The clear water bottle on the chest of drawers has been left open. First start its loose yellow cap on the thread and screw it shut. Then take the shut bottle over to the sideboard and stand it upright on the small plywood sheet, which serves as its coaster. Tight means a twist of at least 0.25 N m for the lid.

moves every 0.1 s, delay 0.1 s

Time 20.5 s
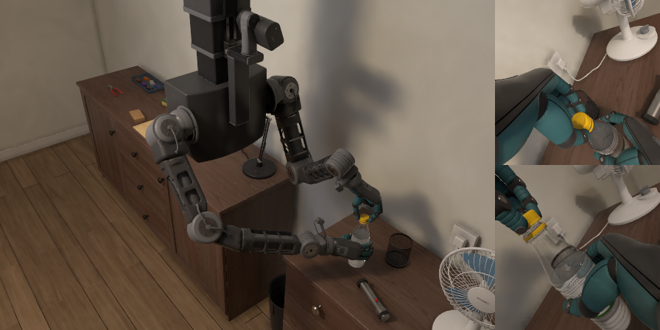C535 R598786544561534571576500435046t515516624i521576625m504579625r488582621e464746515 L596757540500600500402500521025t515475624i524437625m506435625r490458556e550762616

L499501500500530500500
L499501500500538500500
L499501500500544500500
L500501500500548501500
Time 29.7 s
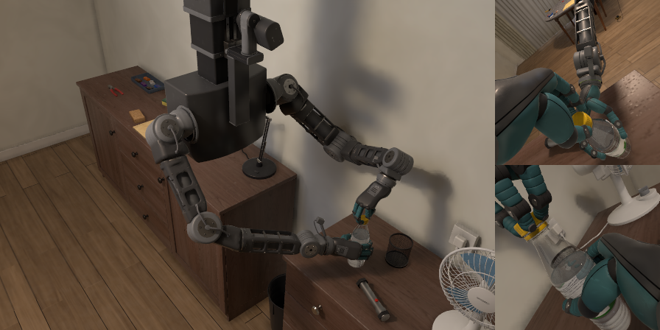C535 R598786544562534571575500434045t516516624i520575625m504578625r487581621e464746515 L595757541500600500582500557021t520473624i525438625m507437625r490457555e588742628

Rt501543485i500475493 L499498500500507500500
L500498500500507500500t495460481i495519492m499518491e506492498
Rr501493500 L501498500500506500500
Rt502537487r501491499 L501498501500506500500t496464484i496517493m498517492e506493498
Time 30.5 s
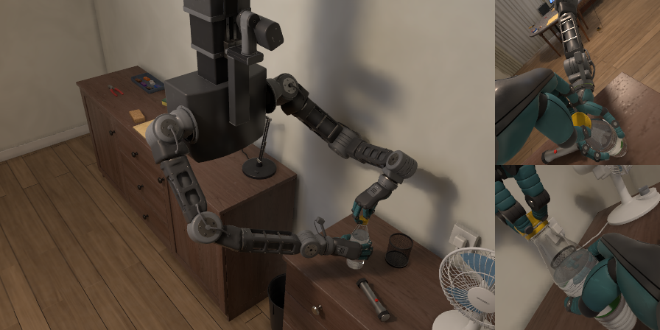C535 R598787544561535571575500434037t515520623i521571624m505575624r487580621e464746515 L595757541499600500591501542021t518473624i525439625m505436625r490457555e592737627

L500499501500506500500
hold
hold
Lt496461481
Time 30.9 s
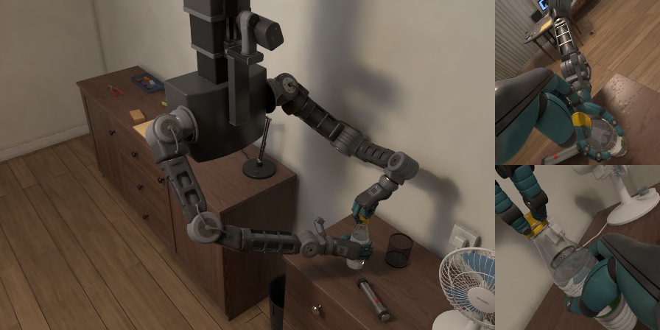C535 R598787544562535571575500434037t515520623i521571624m505575624r487580621e464747516 L595757541499600500593501536021t518473624i525438625m505436625r490457555e593735626

R500500500500500500500 L500500500500500500500
hold
hold
Lt495461481m501520490
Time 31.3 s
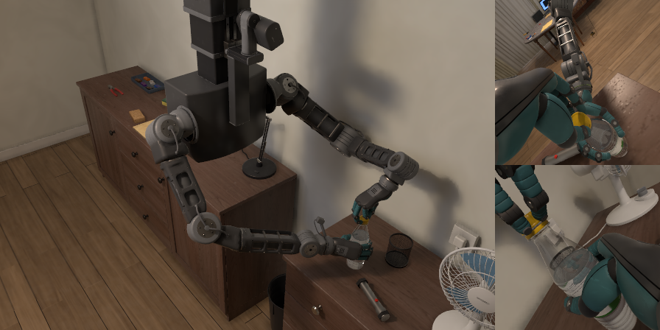C535 R598787544562535570575500433037t515520623i521571624m505575624r487580621e463748517 L595757541499600499593501537021t518473624i525438625m505436625r490457555e593736626

hold
hold
Lm497519491e493507494
Le485515488
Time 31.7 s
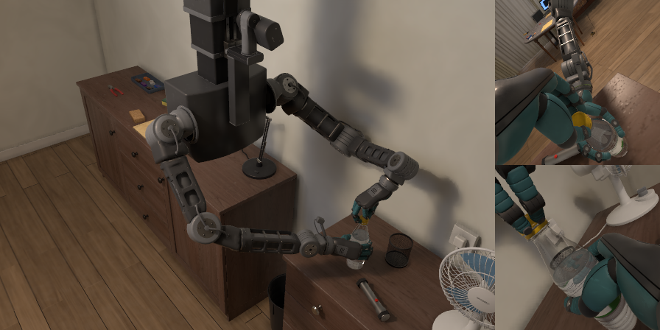C535 R598787544563535570575500433037t515520623i521571624m505575624r487580621e463748517 L595757541499600499593501537022t518474624i525439625m509436625r490457555e593736626

Le480518484
Le480516483
Lt496461482m500521490e481514483
hold
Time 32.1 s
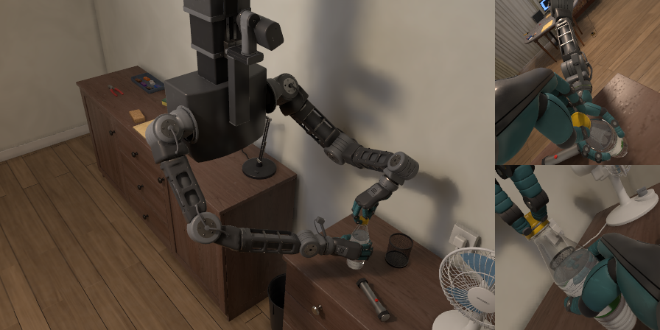C535 R598787544563535570575500433037t515520623i521571624m505575624r487580621e464747517 L595757541499600499593501537021t516473624i525439625m505436625r490457555e586742621

hold
hold
hold
hold
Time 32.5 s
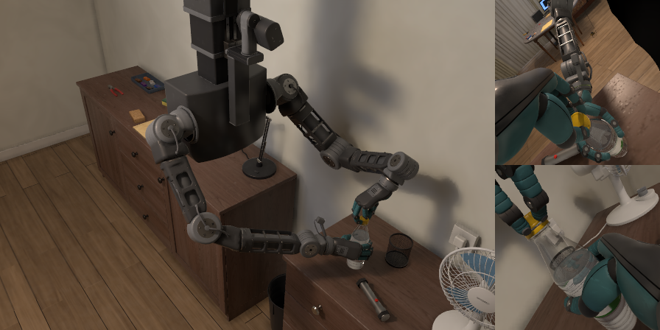C535 R598787544562535570575500433037t515521623i521571624m505575624r487580621e464747516 L595757541499600499593501537021t516473624i525439625m504436625r490457555e583744619

Lt497479493i498509497m501511496
Lt500501500i500501500m500501500
Lt500502500i500498500m500498500
Lt499503500i500496500m499496500
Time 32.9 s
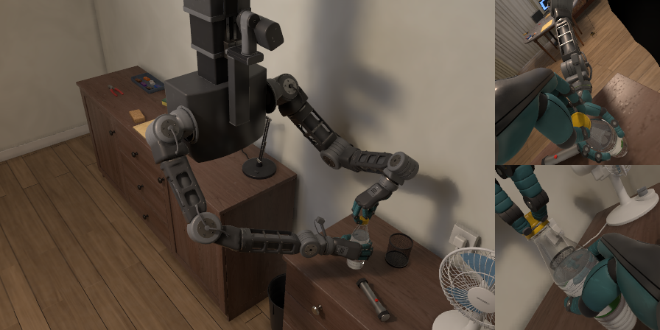C535 R598787544562535570575500434037t515521623i521571624m505575624r487580621e464747516 L595757541499600499593501537023t517474624i525438625m505435625r490457555e584744619

Lt498508500i500488500m500489500r500501503
Lt498520500i500476500m501477500r500502506
Lt499516500i499480500m502482500r500503507
Lt500509500i499489500m502491500r500502506
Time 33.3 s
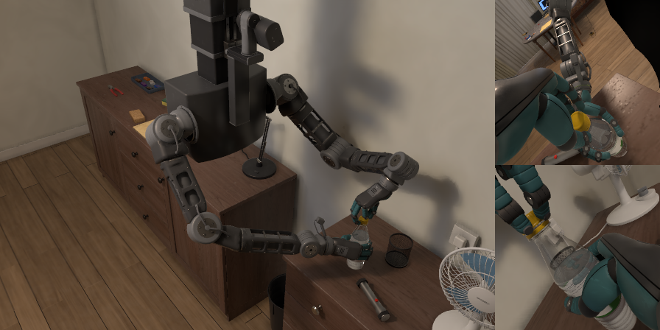C535 R598787544562535570575500434037t515521623i521571624m505575624r487580621e464747516 L595757541499600499593501536044t515483624i525425625m504424625r490458558e584744619

Lt500501500r500500505
Lr500500503
Rt503538487r501491499 L500494500i500501500r500500502
L500484500e508492500
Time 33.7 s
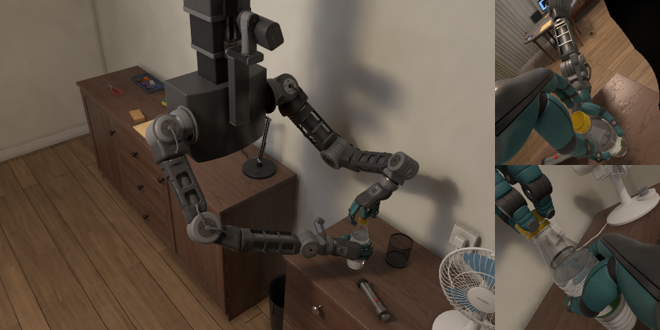C535 R598787544562535571575500434037t515521623i521571624m505575624r487580621e464747516 L595757541499600499593501536063t515492624i524414625m506414625r490460564e584744619

R500494500 L499472497e517483501
R501483500 L499462494500499500500e525473500
R497469501 L496460483500498500500e525467494
R488459500500498500500e481500489 L493466470500496500500e521464486
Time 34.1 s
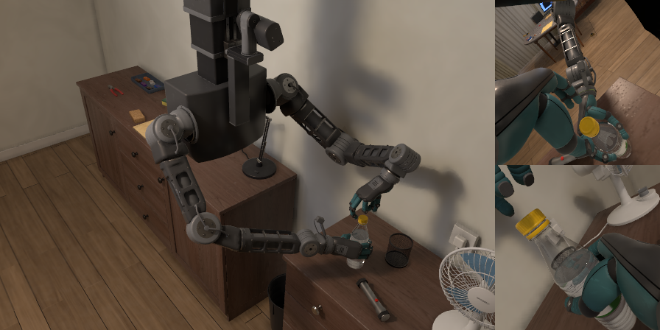C535 R598786544562535571575500434037t514521623i521571624m505575624r488581621e463747515 L595750540500600499593501536062t515492624i524415625m506415625r490460566e590738619

R474462502500496500500e471498483 L489477459500495501500e516464479
R461472502500495500500t505537487e463493477 L487485454500494501500e507470473
R452483504500494500500e458489474 L487489452500494500500e497478467
R448488504500493500500 L486491452499494500500
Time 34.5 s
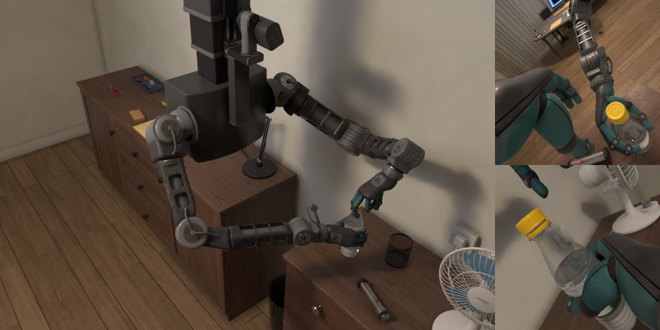C535 R589770545559535573578500437037t514521623i521571624m505575624r488581621e452746509 L591737525499600500591501542062t515492624i524415625m506415625r490460566e596724611

R448490504500493500500 L488492458499495500500
R449490504500493500500 L491493467499496500500
R448491504500493500500 L494495478
R448491503500492500500 L497499489500498499500
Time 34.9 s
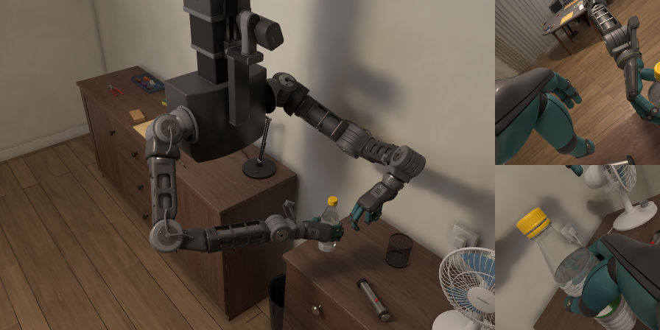C535 R568766546552535578583500444037t515521623i521571624m505575624r488580621e435740500 L587733508499600500588501548062t515492624i524415625m506415625r490460566e592718597

R448492504500492500500
R449491504500493500500 L501500501
R448491504500493500500
R449491503501493500500
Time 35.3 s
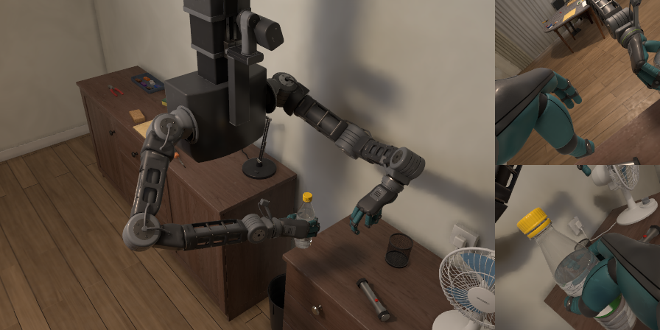C535 R546763548545535582588500452036t515521623i521571624m505574624r488580621e420727491 L586733505500600500587500550062t515492624i524415625m506415625r490460566e591716595

R455492502501494500500
R463493502500495500500
R476495502500496500500
R489497500
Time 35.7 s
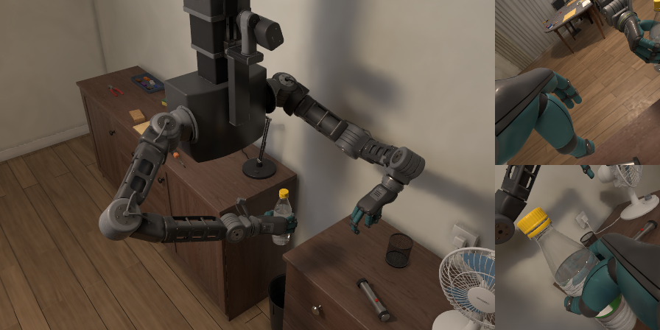C535 R527760549538535586591500459036t515521623i521571624m505574624r488580621e410710486 L586733506500600500587500550062t515492624i524415625m506415625r490460566e591717595

R498499500
R500500500
hold
R500498499 L500499500
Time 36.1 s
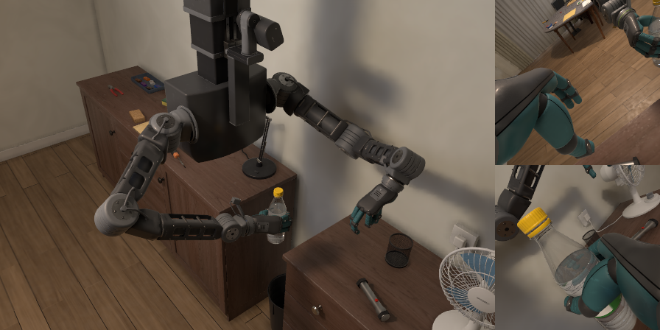C535 R524760549537534587592500461036t515521623i521571624m505574624r488580621e409706485 L586733506500600500587500550062t515492624i524415625m506415625r490460566e591717595

R500494499e499496501 L500495500e500494500
R500488500e499490501 L500488500e500488500
R500482500e500482500 L500482499e500481500
R501477500e500477500 L500477499e500478500
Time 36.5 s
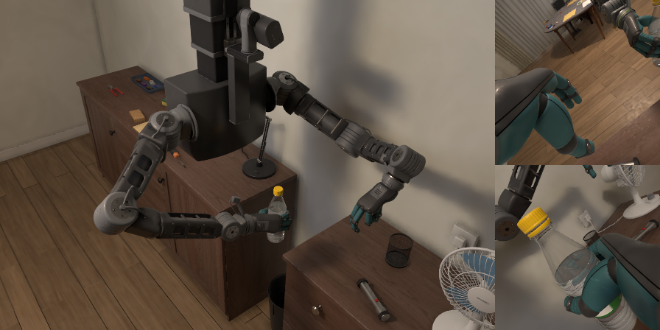C535 R524758549536534587592500461036t515521623i521571624m505574624r488580621e409705485 L586731506500600500587500550062t515492624i524415625m506415625r490460566e592714595

R500471499e499474500 L500472500e500475499
R500472499e499474500 L500472500e500475499
R500474499e499475500 L500475500e500476500
R500474500t505537488i499480495r500491498e500475500 L500475500e500476500
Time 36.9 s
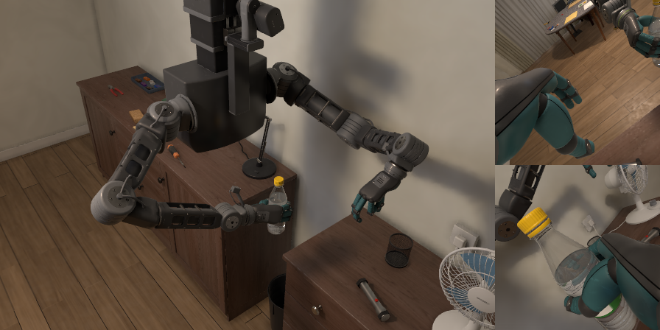C535 R524747549537534587592500461036t515521623i521571624m505574624r488580621e408695485 L586720506500600500587500550062t515492624i524415625m506415625r490460566e592705595

R500476500e500476500 L500477500e500477500
R500478500e500477500 L500478500e500477500
R500476500e500476500 L500477500e500477500
R500475500e500476500 L501476500e500477500
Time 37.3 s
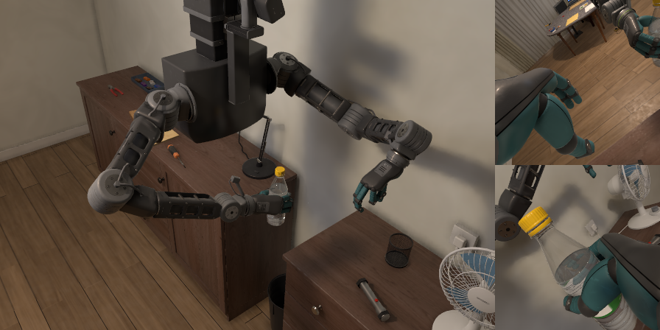C535 R524737549537534587592500461036t517521623i520571624m505574624r487579621e408685485 L586711506500600500587500550062t515492624i524415625m506415625r490460566e592695595

R500476499e500476500 L500477499e500477500
R500478500e500477500 L500479500e500478500
R500477500e500477500 L500478500e500478500
R500478500t503537487e500478500 L500478500e500478500
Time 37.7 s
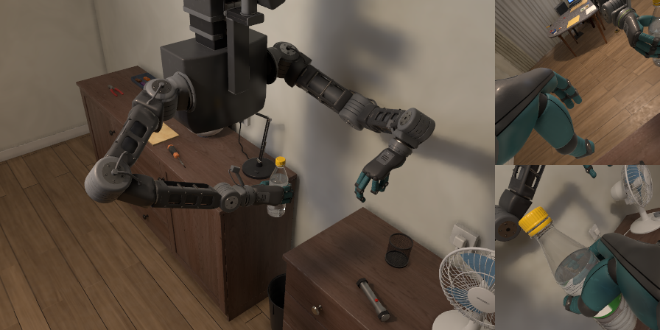C535 R524728549537534587592500461036t517521623i520571624m505574624r487579621e408676485 L586701505500600500587500550062t515492624i524415625m506415625r490460566e592686594

R500477499e500478500 L500478500e500478500
R500478499e500478500 L500479500e500478500
R500480500e501479500 L500480500e500479501
R500484500e502481500 L500485500e500481502
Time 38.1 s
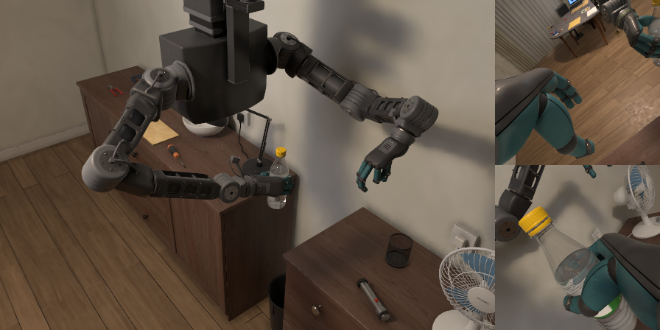C535 R524719549537534587592500461036t517521623i520571624m505574624r487579621e408667485 L586692506500600500587500550062t515492624i524415625m506415625r490460566e592677595

R500490500t502536488r501491498e501488500 L500491500e500487501
Re500496501
hold
hold
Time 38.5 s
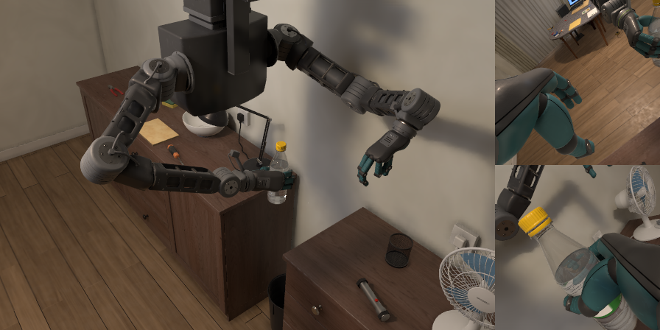C535 R524715549537534587592500461036t516521623i520571624m505574624r487580621e409662485 L586688505500600500587500550062t515492624i524415625m506415625r490460566e592671595

hold
hold
B499500500
B496500500
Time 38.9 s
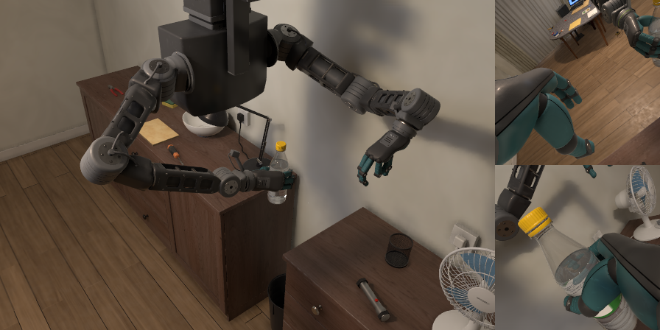C535 R524715549537534587592500461036t516521623i520571624m505574624r487580621e409662485 L586688505500600500587500550062t515492624i524415625m506415625r490460566e592671595

B491500500
R500499500 B484500500
B478500500
B472501500
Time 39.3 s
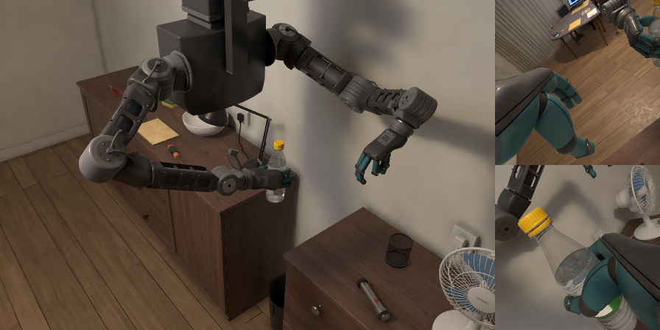C535 R523715551537534587592500461036t516521623i520571624m505574624r487580621e407662488 L585688507500600500587500550062t515492624i524415625m506415625r490460566e590671598

B467501500
B462500500
B457500500
B451501500
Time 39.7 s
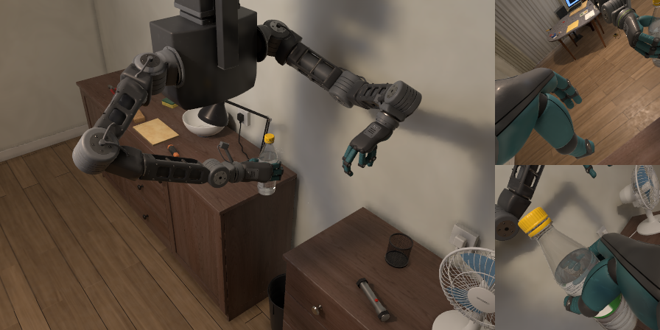C535 R515715562536534587592500461036t516521623i520571624m505574624r487580621e399662498 L576688518500600500587500550062t515492624i524415625m506415625r490460566e582671608

B446501501
Rt502536488 B442501501
B439501500
B435501500
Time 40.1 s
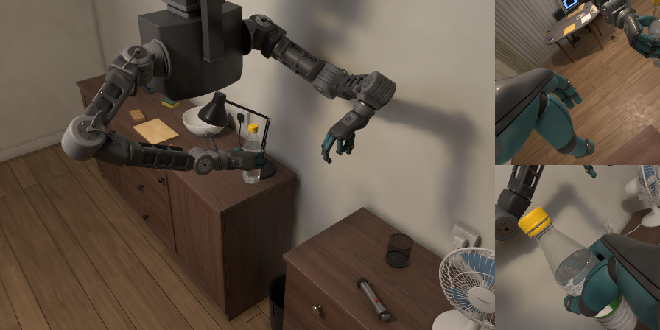C535 R503715576536534587592500461036t516521623i520571624m505574624r487580621e386662515 L565688533500600500587500550062t515492624i524415625m506415625r490460566e569671625

L500500500 B432501500
B429501500
B426501500
B424501500
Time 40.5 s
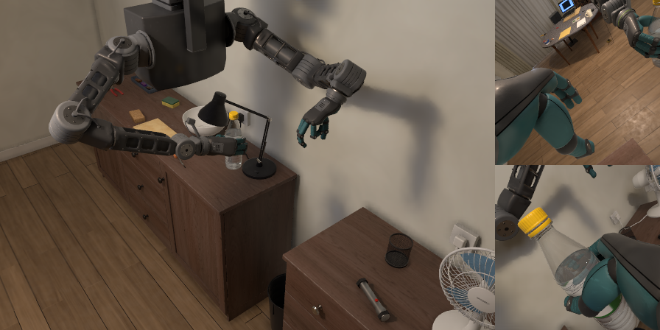C535 R487715597536534587592500461036t515521623i520571624m505574624r487580621e369662536 L549688554500600500587500550062t515492624i524415625m506415625r490460566e552671646

B422501501
B422501501
B421501500
B420501500
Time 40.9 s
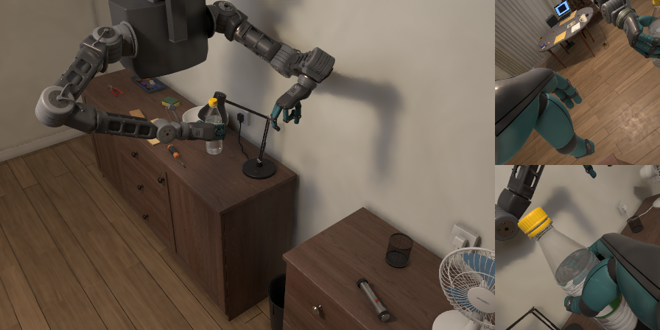C535 R466715625536534587592500461036t515521623i520571624m505574624r487580621e350662561 L528688582500600500586500550062t515492624i524415625m506415625r490460566e533671671

B420502500
B421502501
B423501500
B424501500
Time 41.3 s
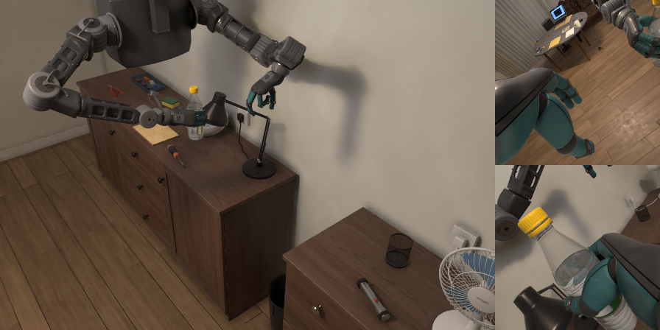C535 R448715648536534587592500461036t515521623i520571624m505574624r487580621e330662587 L510688604500600500586500550062t515492624i524415625m506415625r490460566e513671697

B426501500
B428501501
B431501500
B434501500
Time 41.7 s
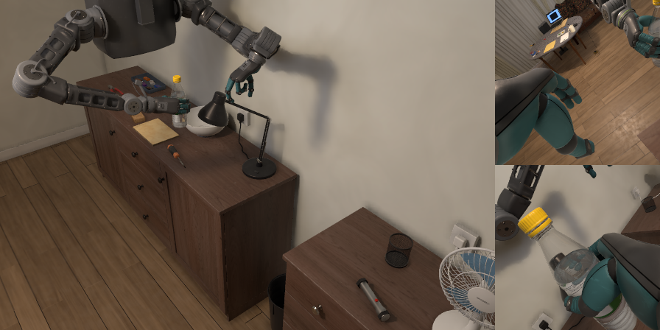C535 R427715675536534587592500461036t515521623i520571624m505574624r487580621e312662611 L489688631500600500586500550062t515492624i524415625m506415625r490460566e494671721

B438501500
B442501500
B446501500
B451501500
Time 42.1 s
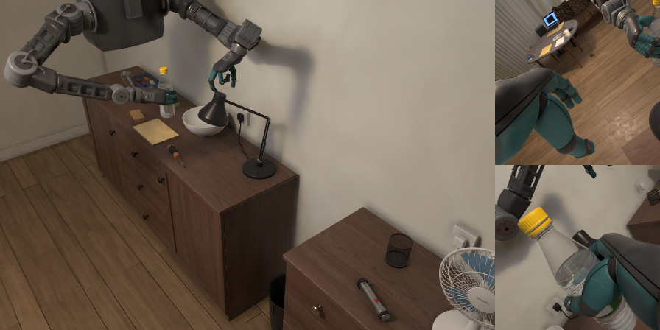C535 R411715695536534587592500461036t515521623i520571624m505574624r487580621e296662631 L473688652500600500586500550062t515492624i524415625m506415625r490460566e478671741

B456501501
B461501501
B466501500
B471500500
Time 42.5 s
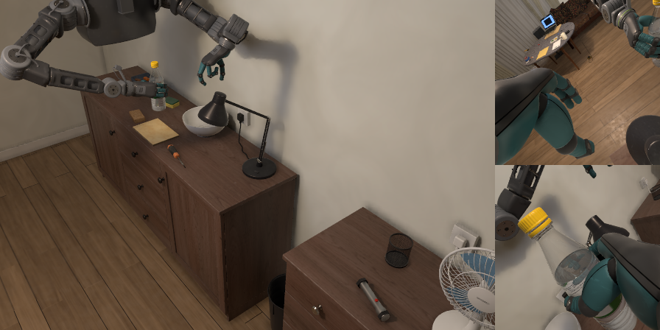C535 R401715708536534587592500462036t515521623i520571624m505574624r487580621e285662645 L463688665500600500586500550062t515492624i524415625m506415625r490460566e467671756

B477500500
B483501500
B490501500
hold
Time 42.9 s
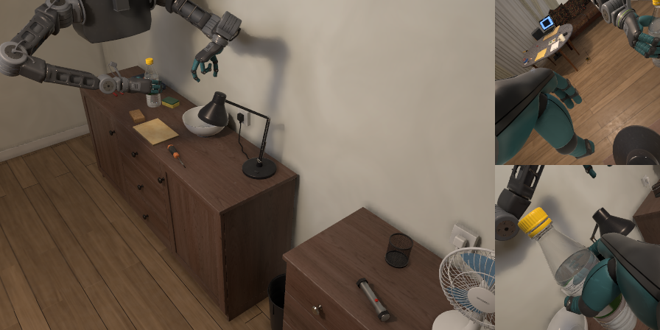C535 R394715718536534587592500461036t515521623i520571624m505574624r487580621e279662653 L456688675500600500586500550062t515492624i524415625m506415625r490460566e461671764

hold
hold
hold
hold
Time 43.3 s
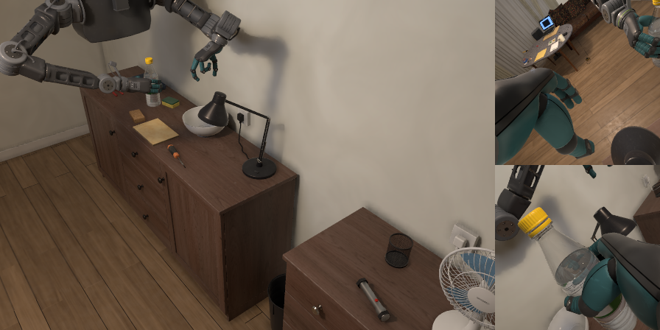C535 R394715718536534587592500462036t515521623i520571624m505574624r487580621e278662654 L456688675500600500586500550062t515492624i524415625m506415625r490460566e461671765

R498507509500499500500
R495516519
R491526531500498500500
R490530537500497500500
